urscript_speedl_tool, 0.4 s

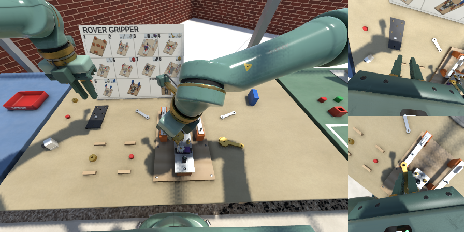R -12 325 209, -27 94 21, 61 0 79, 11. L -280 279 311, 0 100 0, 100 0 3, 21. Base. Camera 430, 0 78 62, 100 0 0

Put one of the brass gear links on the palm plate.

speedl(in_tool([-0.005, -0.001, 0.014, 0.00, 0.00, 0.00]), a=5) # right
rq_move(255) # right
speedl(in_tool([0.000, 0.000, 0.000, 0.00, 0.00, 0.00]), a=5) # left
rq_move(207) # left
set_base([0.000, 0.000, 0.000])
